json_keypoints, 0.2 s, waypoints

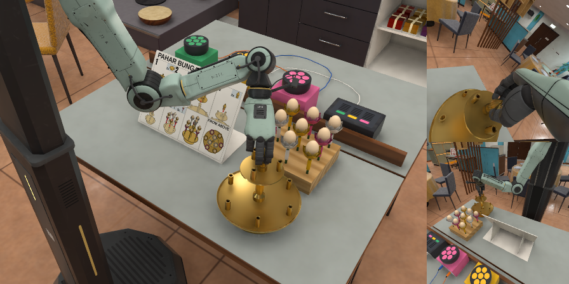R 330 -450 256, 0 0 -100, -75 -66 0, 21, tips 20 34 148, 31 75 150, 8 73 150, -13 51 67. Base. Camera -371 -978 1060, 52 54 -66, 72 -69 0
{"arm": {"points": [329.4, -449.9, 376.3, 345.2, -437.1, 256.3, 314.8, -463.8, 256.3], "thumb": [19.6, 34.4, 148.5], "index": [30.5, 75.1, 149.5], "middle": [7.5, 72.9, 149.6], "ring": [-13.4, 51.2, 67.0]}, "base": [0.0, 0.0, 0.000]}

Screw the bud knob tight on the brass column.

{"arm": {"points": [330.0, -450.9, 377.1, 339.8, -442.3, 257.1, 320.5, -459.3, 257.1], "thumb": [22.0, 42.4, 146.7], "index": [30.2, 73.1, 149.3], "middle": [8.3, 69.8, 148.2], "ring": [-13.4, 51.3, 67.0]}}
